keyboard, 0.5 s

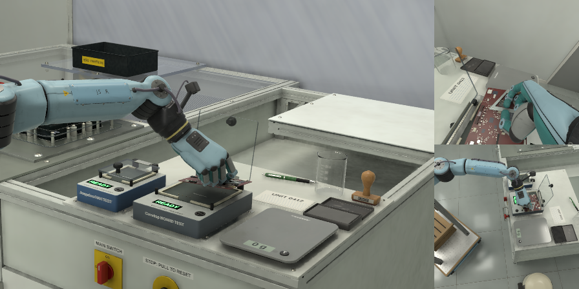R 24 522 1441, 23 90 37, 80 3 -60, 0, tips 18 34 107, 21 53 108, 7 45 63, -10 43 57, -22 42 51. Camera 605, 1 29 96, 100 -4 0

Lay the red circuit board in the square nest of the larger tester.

> a22 f13 w20 q1 thumb 0 -2 0 index -2 2 2 middle 0 0 1 ring 0 0 1 little 1 0 1
